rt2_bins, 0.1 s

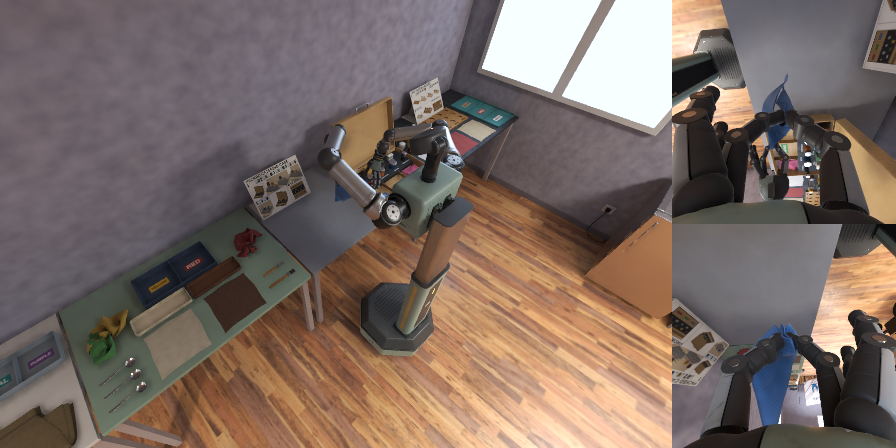R 528 -130 293, 0 49 -87, -100 -1 0, 0, tips 0 -7 145, 23 78 145, 0 6 148, -23 78 145. L 580 103 443, 0 -5 -100, 99 -15 0, 0, tips 0 9 143, 23 -77 145, 0 -5 144, -23 -77 145. Base. Camera -470 998 1618, 49 -42 -76, -66 -75 -1

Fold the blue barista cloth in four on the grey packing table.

0 128 128 128 128 128 128 254 128 128 128 128 128 128 128 128 128 128 128 128 128 128 128 128 128 128 255 128 128 128 128 128 128 128 128 128 128 128 128 128 128 128
